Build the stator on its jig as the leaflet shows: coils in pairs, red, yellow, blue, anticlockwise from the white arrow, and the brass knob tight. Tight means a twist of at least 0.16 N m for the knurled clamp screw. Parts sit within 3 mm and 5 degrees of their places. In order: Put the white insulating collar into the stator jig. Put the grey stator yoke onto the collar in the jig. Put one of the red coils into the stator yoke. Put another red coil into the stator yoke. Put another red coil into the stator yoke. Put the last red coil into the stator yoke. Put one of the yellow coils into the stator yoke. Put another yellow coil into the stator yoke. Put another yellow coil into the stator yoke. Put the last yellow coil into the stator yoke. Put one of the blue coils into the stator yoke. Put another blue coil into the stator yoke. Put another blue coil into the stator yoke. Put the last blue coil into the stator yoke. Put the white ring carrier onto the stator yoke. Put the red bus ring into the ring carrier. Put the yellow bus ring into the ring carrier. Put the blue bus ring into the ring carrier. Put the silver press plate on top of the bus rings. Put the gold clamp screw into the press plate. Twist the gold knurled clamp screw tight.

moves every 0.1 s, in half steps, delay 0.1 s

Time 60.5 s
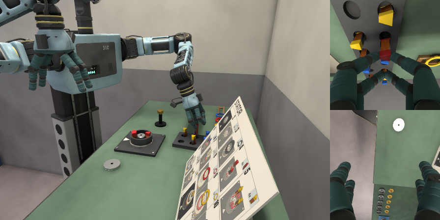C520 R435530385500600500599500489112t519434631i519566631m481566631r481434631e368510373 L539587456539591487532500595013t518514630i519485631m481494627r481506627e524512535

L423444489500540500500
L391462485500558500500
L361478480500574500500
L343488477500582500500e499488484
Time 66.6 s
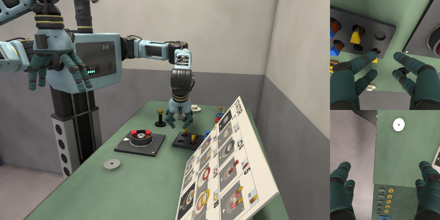C520 R435530385500600500599500489112t519434631i519566631m481566631r481434631e368509373 L517585450498591541400500495027t518522631i519478631m481478631r481522631e517521503

L539500491500374500500
L539502491500376500500e505514510
L539506489500380498500
L537510489500388500500
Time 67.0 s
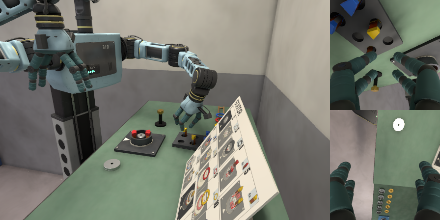C520 R435530385500600500599500489112t519434631i519566631m481566631r481434631e368509373 L523585448472591530426499433027t518522631i519478631m481478631r481522631e517524504

L529516490500414500500
L521520494500440500500
L510516499
L504510500500484500500
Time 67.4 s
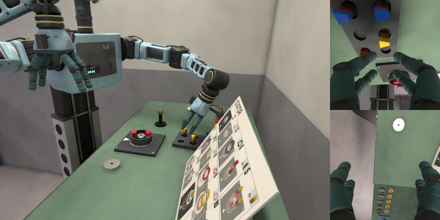C520 R435530385500600500599500489112t519434631i519566631m481566631r481434631e368509373 L527588446462591515464500407027t518522631i519478631m481478631r481522631e518526507

hold
hold
hold
hold
L498510504
